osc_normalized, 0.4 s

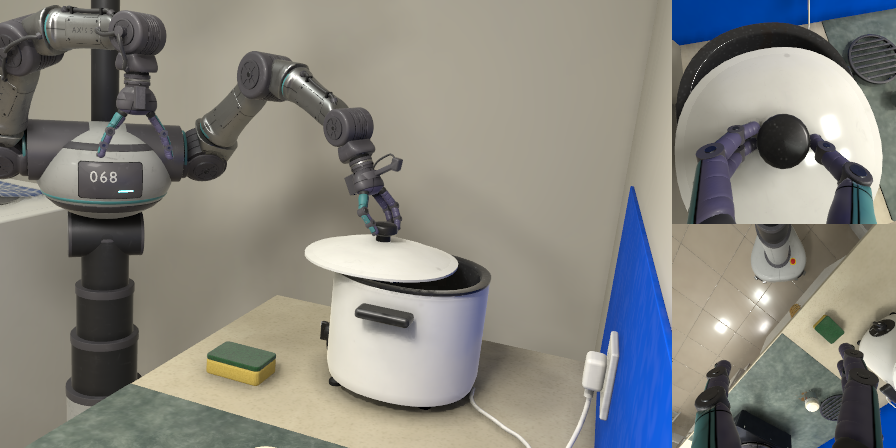R 325 18 337, 0 0 -100, 0 100 0, 83, tips 0 -50 96, 8 49 97, -8 49 97. L 453 381 246, 46 23 -86, 45 -89 0, 39, tips 0 25 96, 8 -25 97, -8 -25 97. Camera 1359 -106 481, -89 40 -22, 39 92 8

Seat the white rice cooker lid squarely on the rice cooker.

[0.000, 0.000, 0.000, 0.000, 0.000, 0.000, -1.00, 0.000, 0.000, 0.000, 0.000, 0.000, 0.000, 0.000, 0.000, 0.000, 0.000, 0.001, 0.000, 0.000, 0.000, 0.000, 0.49, 0.000, -0.125, -0.073, 0.000, 0.095, -0.036, 0.000, 0.102, -0.039]
